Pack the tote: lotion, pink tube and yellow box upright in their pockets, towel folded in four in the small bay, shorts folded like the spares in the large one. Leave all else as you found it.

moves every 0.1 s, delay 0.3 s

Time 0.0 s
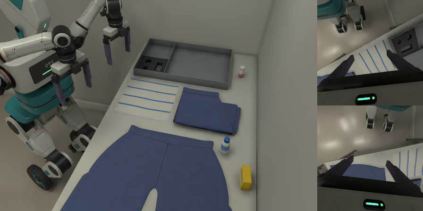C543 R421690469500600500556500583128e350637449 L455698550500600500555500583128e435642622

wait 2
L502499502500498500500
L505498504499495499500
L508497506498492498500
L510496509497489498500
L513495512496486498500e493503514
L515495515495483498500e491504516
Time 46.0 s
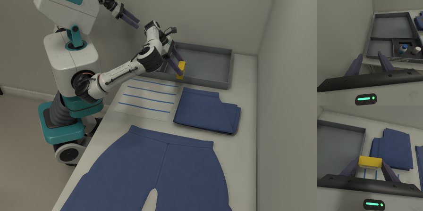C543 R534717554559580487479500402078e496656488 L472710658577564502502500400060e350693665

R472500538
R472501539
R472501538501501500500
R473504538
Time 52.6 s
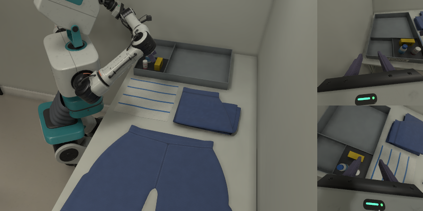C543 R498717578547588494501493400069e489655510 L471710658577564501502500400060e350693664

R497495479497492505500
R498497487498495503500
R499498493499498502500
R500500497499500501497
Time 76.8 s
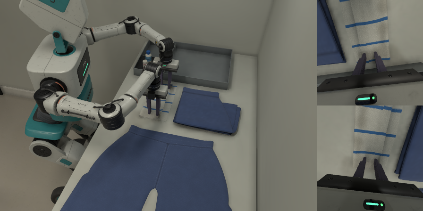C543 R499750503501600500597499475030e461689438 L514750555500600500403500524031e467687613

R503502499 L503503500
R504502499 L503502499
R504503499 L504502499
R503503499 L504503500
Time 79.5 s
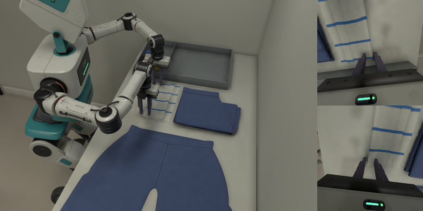C543 R488748502500600500597500476031e459688433 L502748561500600500403500524031e463687624

R500503500 L500502500
L500502500
R500502500500500500495 L500502500500500500495
R500503500 L500502500
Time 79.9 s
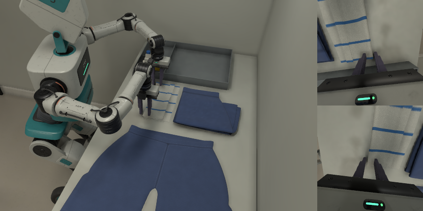C543 R488749502500600500597500476031e459689433 L502749561500600500403500524031e463688624

R500504500 L500503500
R500504500 L500503500
L500503500
hold
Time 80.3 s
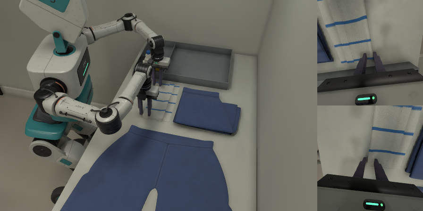C543 R488750502500600500597500476031e459689433 L502750561500600500403500524026e463688624

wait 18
L499504500
L499503500
hold
hold
hold
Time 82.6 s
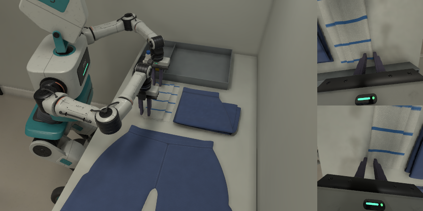C543 R488750502501600500597499476026e459689433 L502750561501600500403501524026e463688624

hold
hold
hold
hold
hold
hold
L500504500
hold
L499503500
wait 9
L500504500
hold
L499503500
R499504500500500501493 L499503500500500501494
hold
hold
hold
L500504500
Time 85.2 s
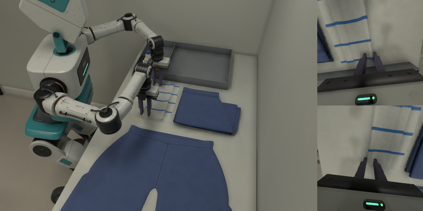C543 R488750502501600500597499476026e459689433 L502750561501600500403501524026e463688624

hold
R499503500500500502497 L499503500500500501496
hold
R499504500500500501495 L499504500501500501495
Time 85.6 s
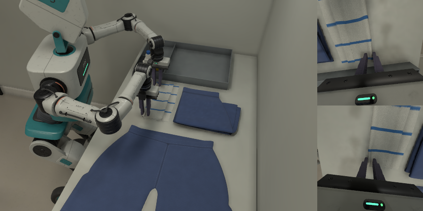C543 R488750502501600500597499476019e459689433 L502750561501600500403501524020e463688624

hold
R499504500500500501497 L499503501500500501497
hold
R499504500500500501497 L499503501500500501497
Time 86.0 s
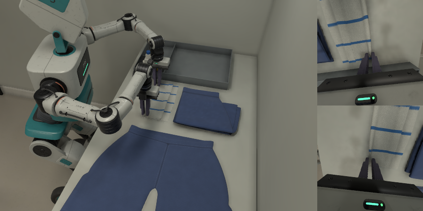C543 R488750502500600500597500476012e459689433 L502750560501600500403500524012e463688624

hold
R499503500
hold
R499504500
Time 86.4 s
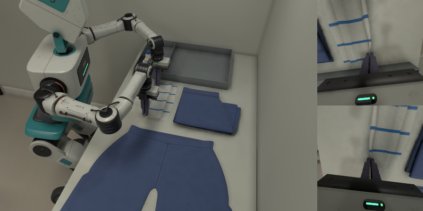C543 R488750502500600500597500476004e459689433 L502750560500600500403500524003e463688624

hold
hold
hold
R499503500 L500504500
hold
R499504500
L500503501
hold
hold
hold
hold
hold
hold
hold
hold
hold
hold
hold
hold
hold
R499503500
hold
R499504500
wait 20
R499503500
hold
R500504500
hold
hold
hold
hold
hold
hold
hold
R500499500 L500498500
R500493500 L500492500
R501484500 L501483500
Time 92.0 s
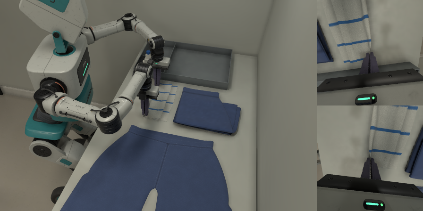C543 R488750502500600500597500476004e459689433 L502750560500600500403500524003e463688624

R501476500 L501477500
R501473500 L501474500
R501473499 L501472500
R500472500 L500472500
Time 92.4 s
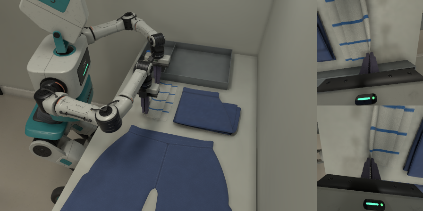C543 R488745502499600500597501476004e459688434 L503745560500600500403500524003e463687623

R500472500 L500472500
R500472500e496478503 L500472500
R499472500500499500500e494473502 L499472499e496480496
R499472500e493473503 L499473500e494475496
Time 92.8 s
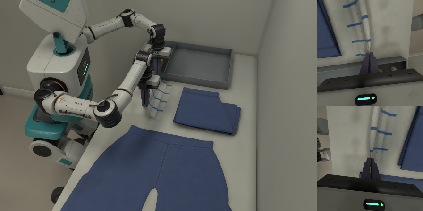C543 R488733502499600500597501476004e458682435 L503733560500600500403500524003e463681622

R499473500500500500500e493476504 L500473500e493475495
R499475500e494480504 L500475500e493478495
R500477500e494482504 L499477500e495483495
R500483500e494485503 L499484500e496488497
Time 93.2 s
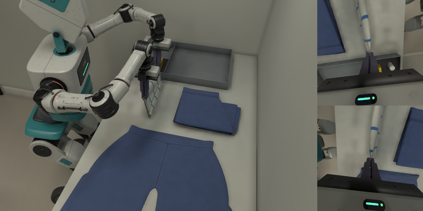C543 R488721502500600500597500476004e456672436 L502720560500600500403500524003e461673620

R500490500e495489502 L500490500e497491498
R500496500
L500499500
hold
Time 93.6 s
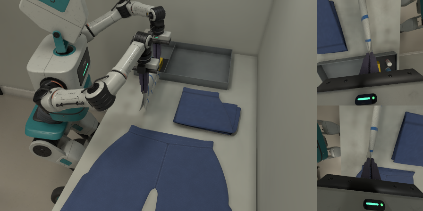C543 R488712502500600500597500476004e454664438 L502712560500600500403500524003e459665618

hold
hold
hold
hold
